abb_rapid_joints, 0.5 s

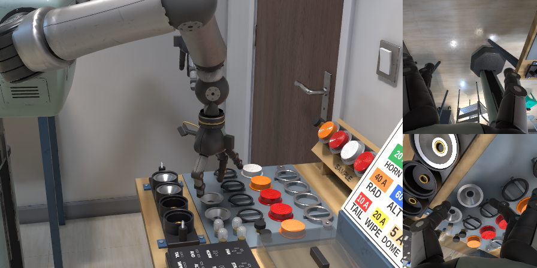R joints 113 26 -127 117 -57 6 125, 453 -135 63, 0 0 -100, 63 78 0, 71, tips 0 -45 145, 23 103 129, 0 43 147, -23 102 129. L joints 137 55 -133 121 -75 20 -121, 447 318 194, 0 0 -100, 0 -100 0, 126, tips 0 76 145, 23 -100 131, 0 -74 147, -23 -100 131. Torso joints 756. Base. Camera 305 -1280 646, 10 92 -37, 99 -11 1
T_ROB_R: MoveAbsJ [112.6,26.2,-127.3,117.0,-57.5,6.3,124.7], vmax, fine, tool0;
T_ROB_R: g_MoveTo 70.7;
T_ROB_R: Set_thumb [0.0,-45.1,145.1];
T_ROB_R: Set_index [23.0,102.8,128.9];
T_ROB_R: Set_middle [0.0,43.3,146.6];
T_ROB_R: Set_ring [-23.0,102.5,128.9];
T_ROB_L: MoveAbsJ [136.6,55.3,-132.7,121.2,-75.4,19.8,-121.1], vmax, fine, tool0;
T_ROB_L: g_MoveTo 126.1;
T_ROB_L: Set_thumb [0.0,75.5,145.0];
T_ROB_L: Set_index [23.0,-100.2,131.4];
T_ROB_L: Set_middle [0.0,-74.1,146.5];
T_ROB_L: Set_ring [-23.0,-100.2,131.4];
Set_torso [755.8];
Set_base [0.0,0.0,0.0];

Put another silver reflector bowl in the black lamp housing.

T_ROB_R: MoveAbsJ [110.0,25.5,-128.0,115.5,-56.5,4.4,124.0], vmax, fine, tool0;
T_ROB_R: g_MoveTo 71.3;
T_ROB_R: Set_thumb [0.0,-45.6,145.1];
T_ROB_R: Set_index [23.0,103.1,129.4];
T_ROB_R: Set_middle [0.0,43.6,146.6];
T_ROB_R: Set_ring [-23.0,101.8,129.5];
T_ROB_L: Set_thumb [0.0,75.7,144.9];
T_ROB_L: Set_index [23.0,-103.4,128.2];
T_ROB_L: Set_ring [-23.0,-103.4,128.2];
Set_base [-0.1,0.0,0.0];
